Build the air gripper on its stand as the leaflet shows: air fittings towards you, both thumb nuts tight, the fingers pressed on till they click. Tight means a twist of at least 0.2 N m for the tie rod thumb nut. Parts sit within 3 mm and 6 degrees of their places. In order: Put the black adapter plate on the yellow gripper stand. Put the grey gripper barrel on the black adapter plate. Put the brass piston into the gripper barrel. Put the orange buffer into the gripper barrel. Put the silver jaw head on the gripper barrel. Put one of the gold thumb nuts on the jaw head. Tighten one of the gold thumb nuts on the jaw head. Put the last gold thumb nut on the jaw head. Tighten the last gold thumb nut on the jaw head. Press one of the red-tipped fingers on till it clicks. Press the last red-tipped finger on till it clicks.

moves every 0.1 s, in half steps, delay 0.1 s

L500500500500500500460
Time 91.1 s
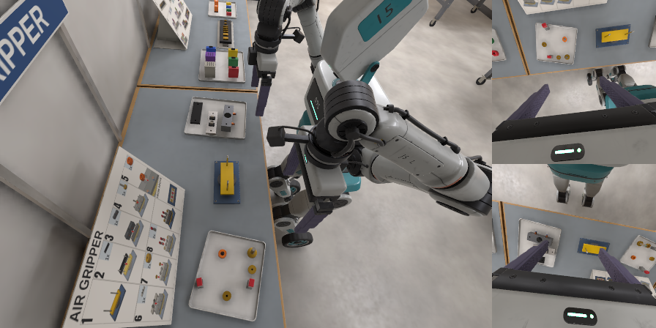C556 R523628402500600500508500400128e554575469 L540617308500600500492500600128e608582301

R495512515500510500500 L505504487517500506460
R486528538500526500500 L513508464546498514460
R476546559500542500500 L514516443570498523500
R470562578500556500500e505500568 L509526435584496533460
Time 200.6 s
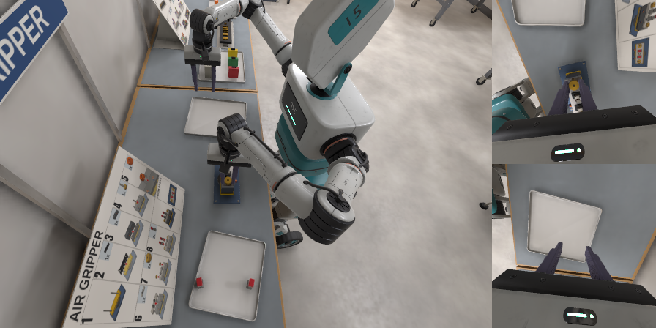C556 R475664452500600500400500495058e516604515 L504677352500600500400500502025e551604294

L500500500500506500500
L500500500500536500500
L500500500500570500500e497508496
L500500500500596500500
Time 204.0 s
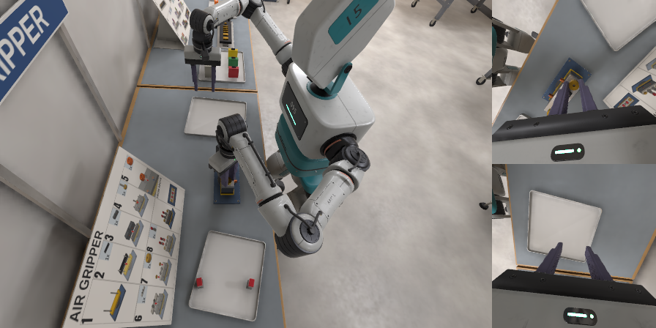C556 R475664452500600500400500495058e516604515 L504678352500600499433500426025e544627291

hold
hold
hold
L500500500500494500500
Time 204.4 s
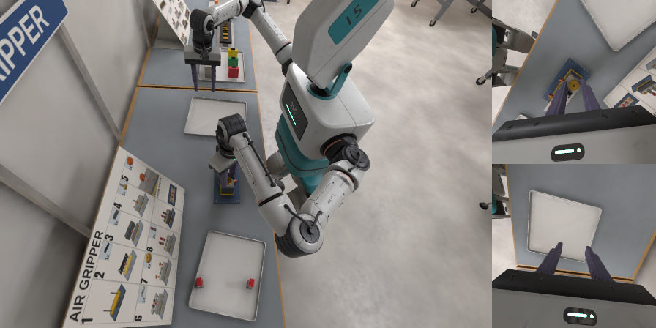C556 R475664452500600500400500495058e516604515 L504678352500600499433500426033e544627291

L500494500500464500500
L500488500500428500500
L500488500500404500500e504482500
L497490501501392503500e506478501
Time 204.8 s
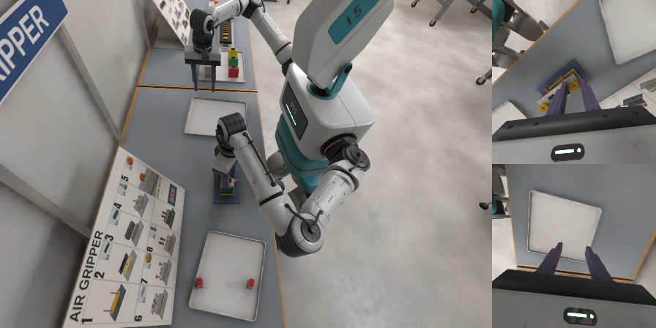C556 R475664452500600500400500495058e516604515 L504676352501600499464500407032e544626291

L499496502500386500500e507480499
L500500500500386500500
L498500499500386500500
L500500500500386500500e504486500
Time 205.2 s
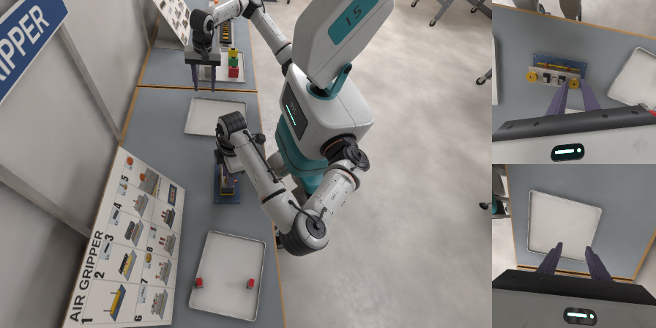C556 R475664452500600500400500495058e516604515 L504675352500600500546500411033e545622291

L500500500500386500500
L500500500500386500500e507482499
L500500500500384500500
L500498500500384500500
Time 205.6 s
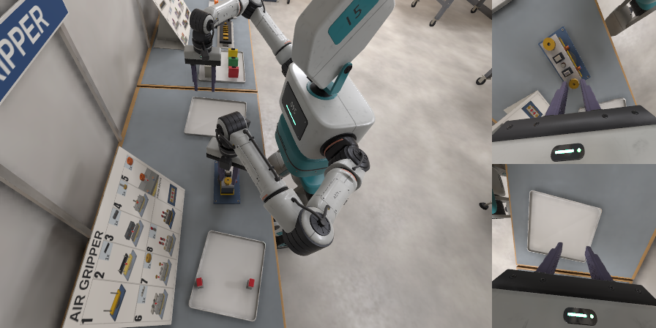C556 R475664452500600500400500495058e516604515 L504675352500600500598500478033e546619291

L500500500500386500500e506484501
L500500500500386500500
L500500500500386500500e507480504
L500500500500386500500
